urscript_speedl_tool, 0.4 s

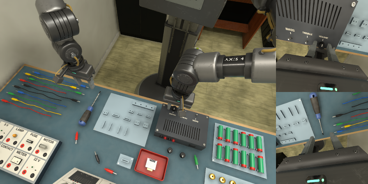R -237 567 392, 0 100 0, -95 0 32, 52. L 150 636 309, 0 100 0, -95 0 31, 34. Base. Camera 719, -1 85 53, 100 2 0

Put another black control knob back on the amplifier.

speedl(in_tool([0.000, 0.000, 0.000, 0.00, 0.00, 0.00]), a=5) # right
rq_move(133) # right
speedl(in_tool([0.032, -0.009, -0.059, 0.00, 0.00, 0.00]), a=5) # left
rq_move(176) # left
set_base([0.000, 0.000, 0.000])
